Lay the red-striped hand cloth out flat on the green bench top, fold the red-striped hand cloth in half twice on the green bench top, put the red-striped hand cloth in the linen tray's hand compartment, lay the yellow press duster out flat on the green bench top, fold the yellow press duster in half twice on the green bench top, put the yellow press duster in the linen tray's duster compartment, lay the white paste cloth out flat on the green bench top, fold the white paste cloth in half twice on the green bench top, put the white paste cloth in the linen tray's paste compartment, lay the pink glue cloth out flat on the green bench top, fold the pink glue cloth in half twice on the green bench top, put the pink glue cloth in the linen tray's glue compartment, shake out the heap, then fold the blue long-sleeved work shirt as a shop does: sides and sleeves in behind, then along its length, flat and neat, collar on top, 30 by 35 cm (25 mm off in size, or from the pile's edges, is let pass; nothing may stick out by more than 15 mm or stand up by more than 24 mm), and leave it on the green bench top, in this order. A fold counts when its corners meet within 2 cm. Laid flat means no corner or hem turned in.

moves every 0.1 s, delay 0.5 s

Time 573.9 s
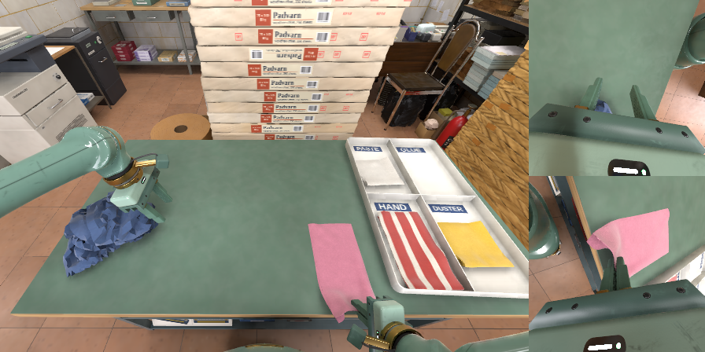C548 R558647279486582556501443582002e632572256 L441620328527596498498498400050e382567269 E500548

R500489514489500500500e499483514
R500491516488500500500
R500493520487500500500
R499494522487500500500
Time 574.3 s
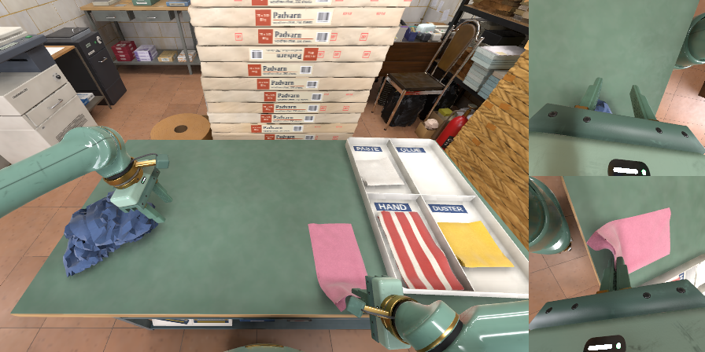C548 R558642284486589543501456590002e633565260 L441620328527596498498498400050e381567269 E500548

R499495522487500500500
R499495522486500500500
R499495521486501500500
R500499520486500500500
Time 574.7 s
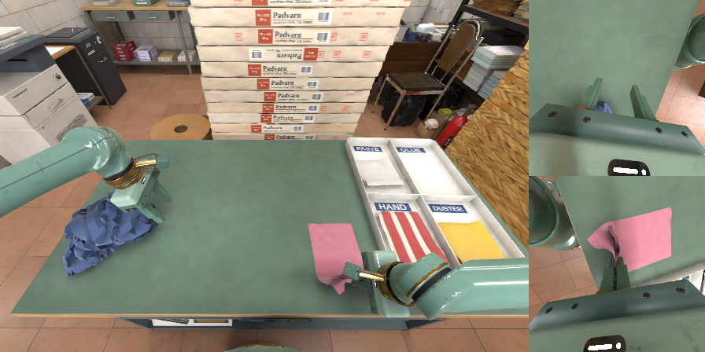C548 R558638290486594530501470595002e633560265 L441620328527596498498498400050e381567269 E500548

R500504520486500500500
R500506520486500500500
R499505520486500500500
R499504520486500500500
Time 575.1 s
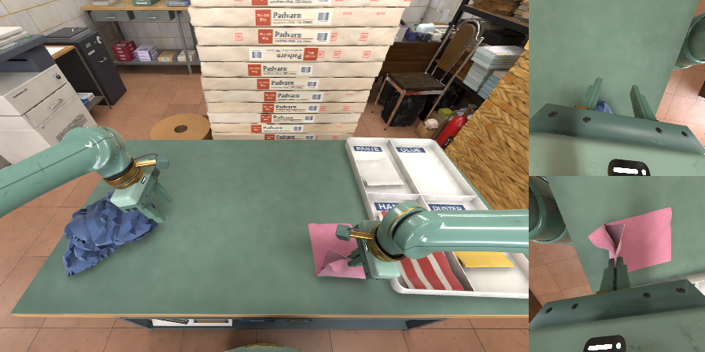C548 R558636300486598511501489599002e629554273 L441620328527596498498498400050e381567269 E500548

R499504520486501500500e477501522
R500505517487501500500
R500507515488500500500
R500508514489500500500
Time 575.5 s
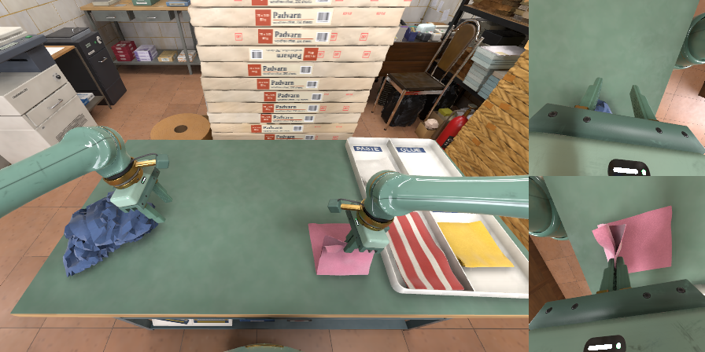C548 R558637309486598490501510599002e623553281 L441620327527596498498498400050e381567269 E500548

R499509514489500500500
R499509514489500499500
R499509513489500499500
R500510512490500500500
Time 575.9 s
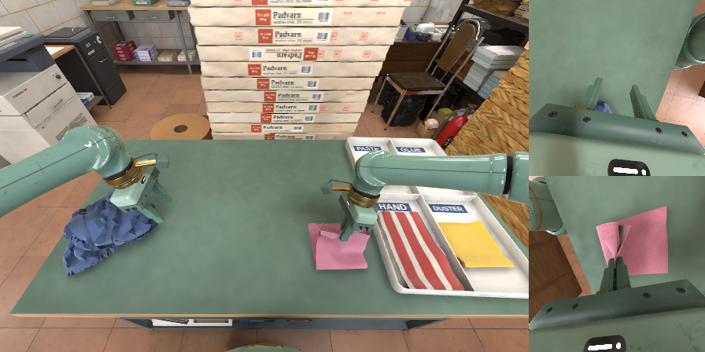C548 R557639317485594471501530595002e614553290 L441620327527596498498498400050e382567269 E500548

R500511510492500500500
R500511510493500500500e464523505
R500510509493500499500
R500507504495500499500
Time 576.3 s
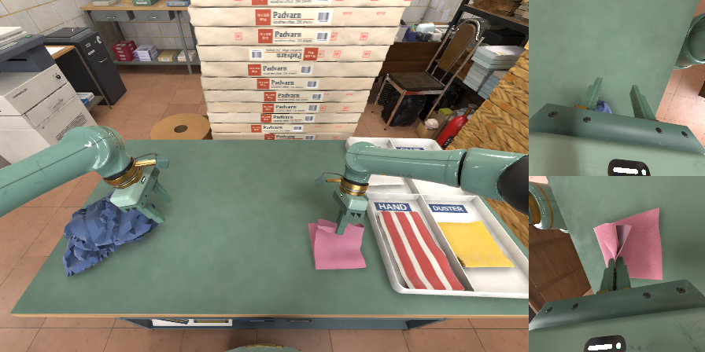C548 R557643323486588455501546589002e602559297 L441620327527596498498498400050e381566269 E500548

R500503501
hold
hold
hold
